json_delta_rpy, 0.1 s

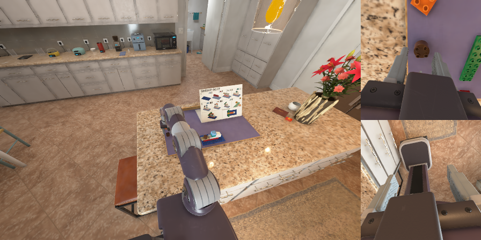R 329 -114 1221, 0 0 -100, 0 -100 0, 94. L 9 719 976, 0 0 -100, 99 -12 0, 46. Base. Head 76 45. Camera -40 82 1743, 17 69 -71, 97 -24 0

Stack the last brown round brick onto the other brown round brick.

{"left": {"position": {"x": -0.3, "y": 0.7, "z": -5.3}}}
